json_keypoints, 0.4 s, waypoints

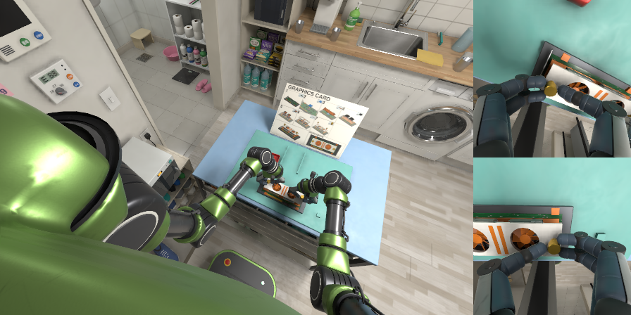R 517 -87 73, 1 -1 -100, 10 -100 1, 15, tips 0 -16 129, 12 15 130, -12 16 131. L 519 76 74, -2 1 -100, 34 -94 -2, 15, tips 0 16 129, 12 -17 130, -12 -15 130. Base. Camera 95 32 948, 47 24 -85, 46 -89 0
{"right": {"points": [515.6, -86.4, 193.5, 515.0, -70.0, 73.3, 518.3, -104.7, 73.6], "thumb": [0.0, -16.5, 128.5], "index": [11.5, 15.1, 130.2], "middle": [-11.5, 16.0, 130.5]}, "left": {"points": [521.2, 74.3, 193.7, 524.8, 59.3, 73.5, 512.9, 92.2, 74.1], "thumb": [0.0, 16.1, 128.8], "index": [11.5, -16.7, 130.2], "middle": [-11.5, -15.4, 129.6]}, "base": [0.0, 0.0, 0.000]}

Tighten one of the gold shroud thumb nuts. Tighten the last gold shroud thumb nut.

{"right": {"points": [514.7, -88.3, 194.2, 505.6, -78.1, 74.3, 523.9, -97.3, 74.2], "thumb": [0.0, -12.5, 129.5], "index": [11.5, 11.1, 130.2], "middle": [-11.5, 11.0, 130.5]}, "left": {"points": [522.0, 75.5, 194.8, 533.6, 68.2, 74.8, 510.8, 82.5, 74.8], "thumb": [0.0, 12.1, 129.8], "index": [11.5, -11.4, 130.3], "middle": [-11.5, -11.5, 130.6]}, "base": [-0.1, -0.2, 0.000]}
